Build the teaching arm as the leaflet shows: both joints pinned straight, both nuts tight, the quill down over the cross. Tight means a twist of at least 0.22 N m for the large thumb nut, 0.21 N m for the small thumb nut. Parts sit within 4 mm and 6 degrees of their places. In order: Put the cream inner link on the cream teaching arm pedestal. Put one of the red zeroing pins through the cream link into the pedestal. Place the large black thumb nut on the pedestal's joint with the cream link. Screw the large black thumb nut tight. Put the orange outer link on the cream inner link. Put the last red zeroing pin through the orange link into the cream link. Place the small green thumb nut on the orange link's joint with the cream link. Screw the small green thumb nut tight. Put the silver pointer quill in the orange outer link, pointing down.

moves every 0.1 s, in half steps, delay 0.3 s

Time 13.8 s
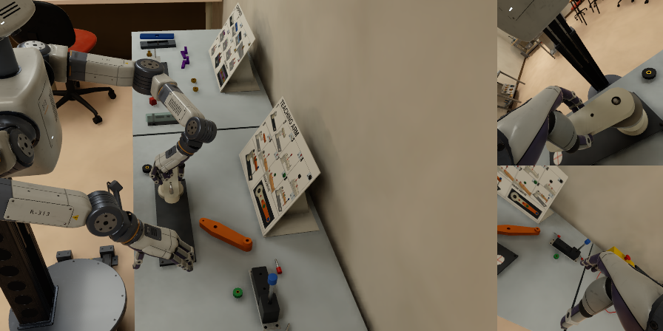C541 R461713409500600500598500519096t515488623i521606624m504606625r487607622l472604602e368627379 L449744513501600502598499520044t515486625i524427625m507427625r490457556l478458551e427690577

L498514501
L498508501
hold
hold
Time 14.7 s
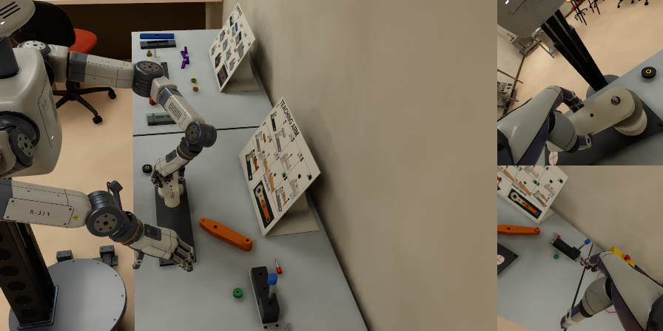C541 R461713409500600500598500519096t515488623i521606624m504606625r487607622l472604602e368627379 L449747513500600504598499521045t515486624i524426625m507427625r490457556l478458551e426692576

Lt500507500r500503503l501502505
Lt500502500m500493500r500501505l500501503
Lr500501503l501502503
Lr500500502l501502503
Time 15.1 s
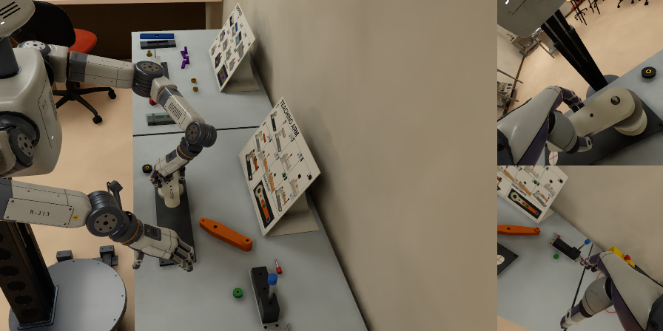C541 R461713409500600500598500519096t515488623i521606624m504606625r487607622l472604602e368627379 L449747513500600504598499521056t515492625i524420625m507420626r490457556l478458551e426692576

Lr500500502
L500488500r500500502
L500472500t501499500r500500502l500500502
L500452500r500500502
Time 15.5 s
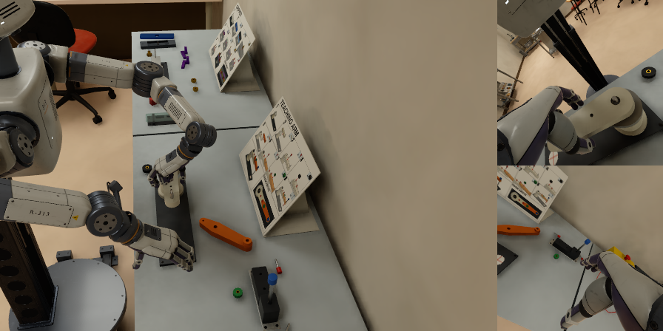C541 R461713409500600500598500519096t515488623i521606624m504606625r487607622l472604602e368627379 L449747513500600504598499521065t515494625i524413626m507413626r490459561l479461556e426692576

L500436500r500500502e504466507
L500442500r500500502l500499501e506466505
L500470500
hold
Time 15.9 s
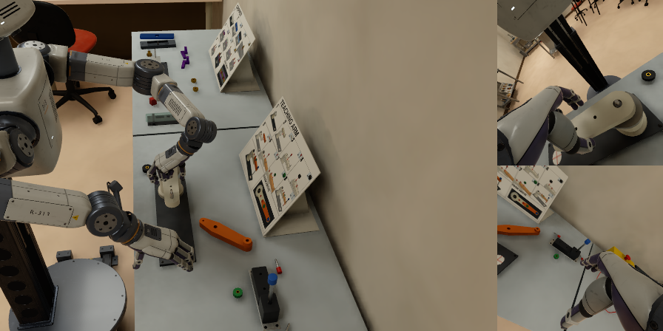C541 R461713409500600500598500519096t515488623i521606624m504606625r487607622l472604602e368627379 L449741513500600504598499521065t515493625i524413626m507413626r490459564l479462559e427689576

hold
hold
Rm500499500
Ri498500500m500485500r500492501l500499501
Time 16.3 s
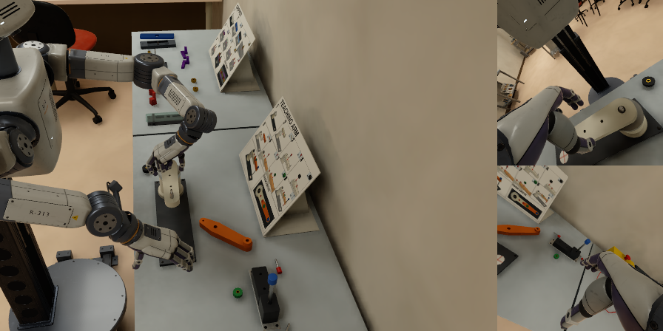C541 R461713409500600500598500519096t515488623i521606624m504606625r487607622l472604602e368627379 L448734513500600504598499521065t515493625i524413626m507413626r490459566l478461560e428685577

Ri496500500m500453485r500462496l502480507
Ri495500500m501446465r502438471l505448498
Rm502461454r502449450l507439471
Ri498500500m502484466r503476452l505461452
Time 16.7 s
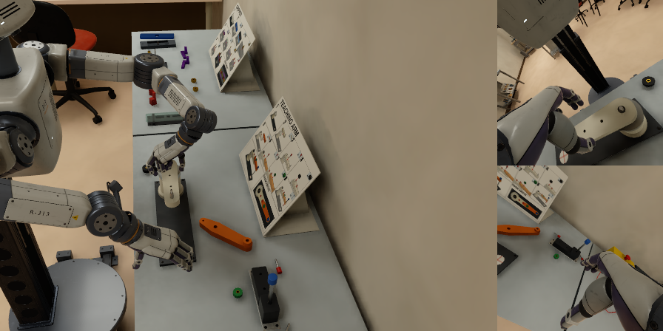C541 R461713409500600500598500519096t515488623i520606624m504595625r487600622l472603603e368627379 L449734513500600504598499521065t515493625i524413626m507413626r490459566l478461560e428685577

Rl502488465
Rl500501484
Rr500500498l500501496
Rm500500499l500501497e496508495
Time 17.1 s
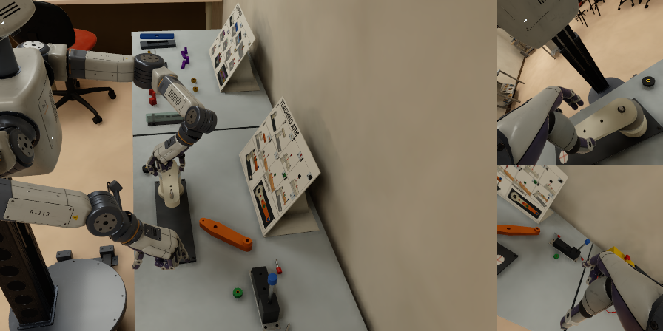C541 R461713409500600500598500519072t515488623i516605624m506544577r490540570l479538569e368627379 L449734513500600504598499521065t515493625i524413626m507413626r490459566l478461560e428685577

Re491526484
Re487540477
Re487544477
Re489544478
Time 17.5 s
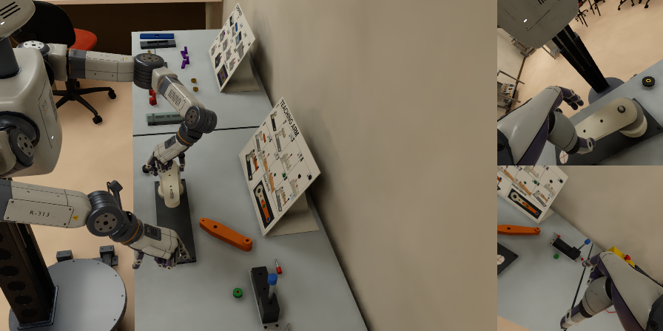C541 R461713409499600500598501519072t515488623i515606624m506544574r490540566l478539560e368628379 L449734513500600504598499521065t515493625i524413626m507413626r490459566l478461560e428685577

R510506505t500508502i500493502e503554476 L500500500500490500500
R544522523500504500500t500512502i500489502e548576472 L502500499500460500500
R574538539499508502500t500512501i500487501e590604472 L502500501500434500500
R586546546499510502500t500510498i500489495 L504500501500424500500
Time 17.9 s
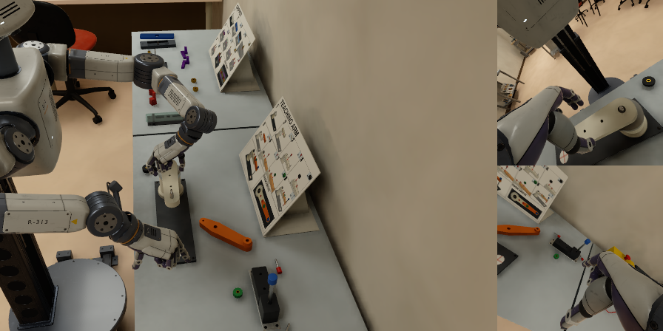C541 R461713409500600500598500519072t515488623i515606624m506544574r490540566l478539560e365637374 L449734512500600504598499521065t515493625i524413626m507413626r490459566l478461560e428685577

R586548544499510502500t500509493i500490490 L502500501498420501500
R581546541500510500500t500511486i501488483 L500500500498420501500e473506572
R580544539500510500500t501510484i501490487 L498498501500422500500
R581542541498510501500t501511489i501490493 L498498501500422500500
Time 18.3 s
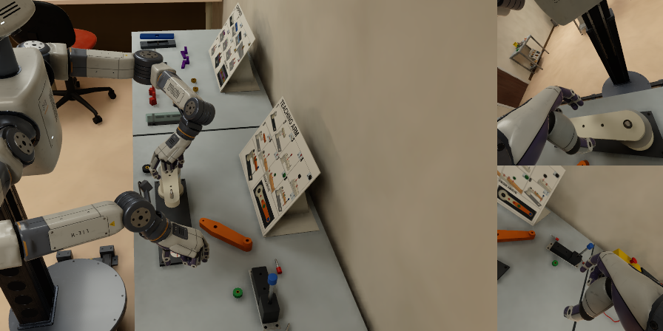C541 R477721417498600500599502514047t515504624i515587623m506544574r490540566l478539560e380658369 L449734512499600505577498564065t515493625i524413626m507413626r490459566l478461560e425687586

R582544547499510502500t501512495i501490499 L498496515498426499500
R581544549498508501500t501510498i501495500 L489486555498442499500e450484587
R580544552498508501500t500502499i500496500 L480474589498456499500e435474600
R577544551498510501500t500499500 L474472605499462498500
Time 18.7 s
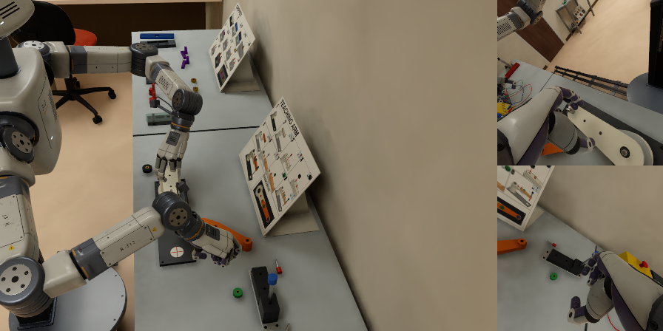C541 R494731426497600501600503506025t517518607i517573608m506544574r490540566l478539560e400693376 L449734512496600503528498596065t515493625i524413626m507413626r490459566l478461560e419687601

R578544548498510501500t500499500 L475474607500464500500
R582548547498508501500 L476476605500464500500
R584548544498508501500t500502499i501497499m500500499r500501499l501500499 L477476600500464500500
R583548541498510501500t500501500i500500499m499500500r500501500l501500500 L476474603500462500500e399474567
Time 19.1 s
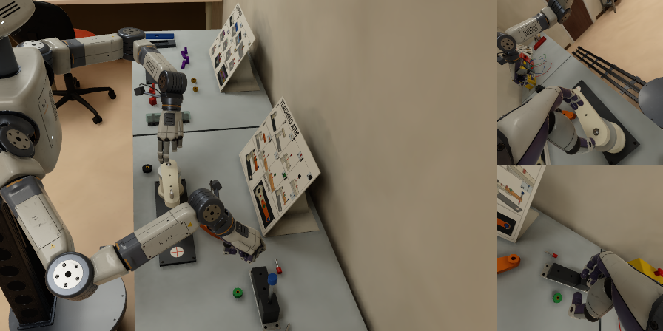C541 R509739436495600501600505500017t517523606i517568608m506544574r490540566l478539560e416707392 L445729528497600501498499600065t515493625i524413626m507413626r490459566l478461560e406683620

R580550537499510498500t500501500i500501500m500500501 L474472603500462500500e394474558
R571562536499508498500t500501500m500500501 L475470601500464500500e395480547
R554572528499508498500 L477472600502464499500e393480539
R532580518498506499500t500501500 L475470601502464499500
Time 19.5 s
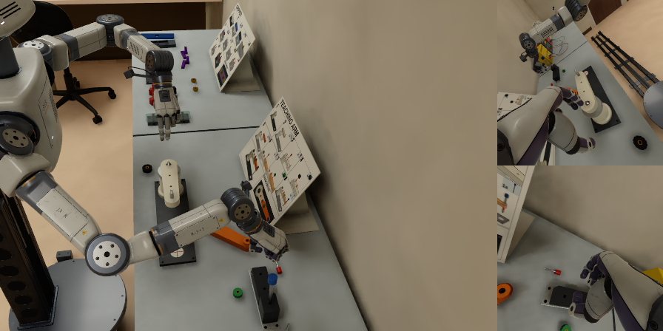C541 R528752447492600501599508492015t517525606i518567607m506543574r490541566l479539559e430712411 L439723553497600500467500594065t515493625i524413626m507413626r490459566l478461560e384679637

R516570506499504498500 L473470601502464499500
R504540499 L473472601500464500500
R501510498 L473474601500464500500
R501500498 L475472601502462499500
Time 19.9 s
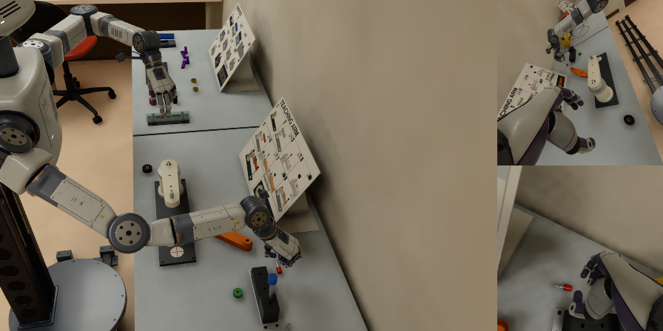C541 R538765453492600501599508487015t517526606i517568608m506543574r490541566l479539560e438712428 L435717573498600499445500583065t515493625i524413626m507413626r490459566l478461560e360675646

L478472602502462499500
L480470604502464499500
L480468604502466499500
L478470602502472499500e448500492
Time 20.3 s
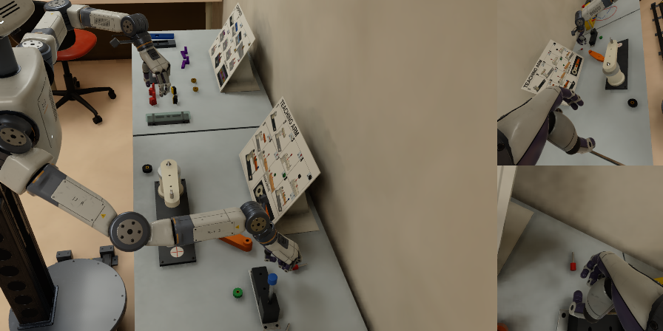C541 R538770453493600502599508486015t517526606i517568608m506543574r490541566l479539560e438713430 L429711595499600499424500565065t515493625i524413626m507413626r490459566l478461560e338672647

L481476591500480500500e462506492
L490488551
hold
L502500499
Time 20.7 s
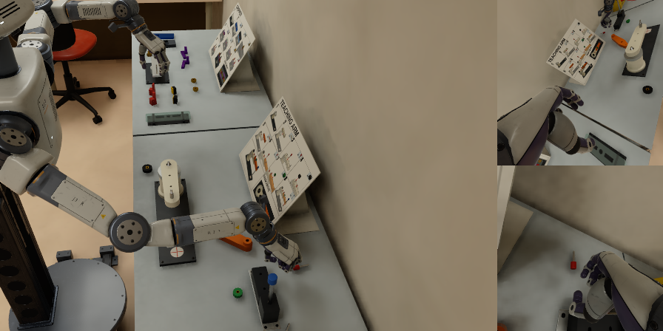C541 R538770453493600502599507486015t517526606i517568608m506543574r490541566l479539560e438713430 L423704620500600500409500542065t515493625i524413626m507413626r490459566l478461560e324670644

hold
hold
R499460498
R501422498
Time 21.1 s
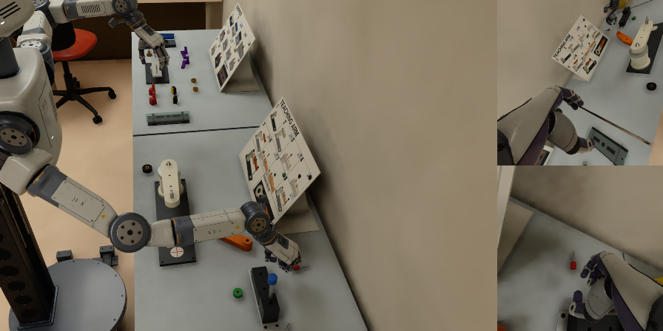C541 R538770452493600501599507486015t517526606i517568608m506543574r490541566l479539560e438714430 L422703624500600500409500540065t515493625i524413626m507413626r490459566l478461560e321671644

R503402497
R499406498
R500404500
R499406498e513460486
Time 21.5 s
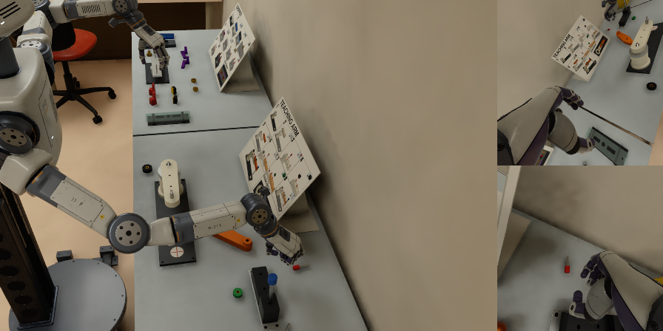C541 R538759452493600501599507486015t517526606i517568608m506543574r490541566l479539560e438712427 L422703624500600500409500540065t515493625i524413626m507413626r490459566l478461560e321671644

R502404499
R500404500
R498404501
R498402499
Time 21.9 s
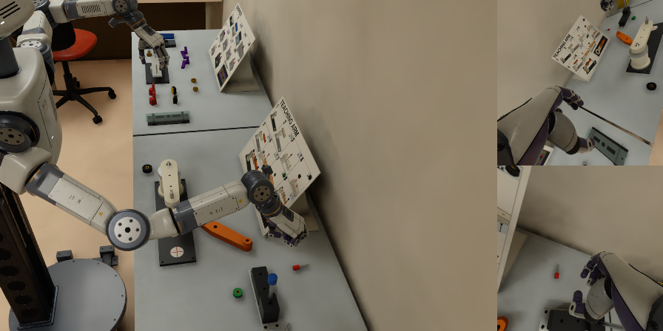C541 R538739452493600501599507486015t517526606i517568608m506543574r490541566l479539560e440705424 L423703624500600500409500540065t515493625i524413626m507413626r490459566l478461560e321671644

R498402501
R498402501
R500404500
R500412500
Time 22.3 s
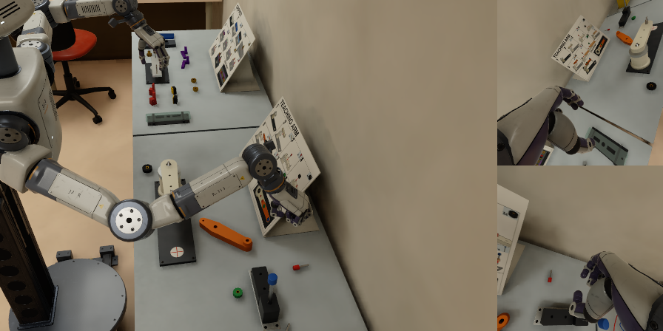C541 R538718452493600501599507486015t517526606i517568608m506543574r490541566l479539560e443696424 L422703624500600500409500540065t515493625i524413626m507413626r490459566l478461560e321671644

R500446500
R500482500
hold
hold
